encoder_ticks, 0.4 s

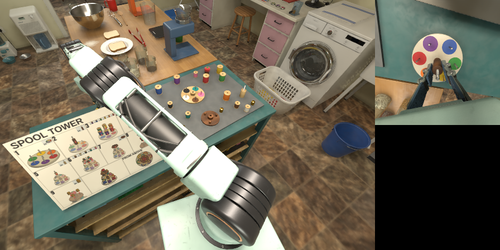R joints -34 70 -20 40 20 72 161, 639 322 80, -1 1 -100, -64 76 1, 27. Torso joints 433. Base. Head -18 54. Camera -11 113 699, 56 -18 -81, -30 -95 0
1658,2848,1823,2504,2277,2868,3876,27,433,0,0,2048,1848,2666

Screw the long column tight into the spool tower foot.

1624,2862,1717,2504,2377,2884,4012,15,431,0,0,2048,1849,2666
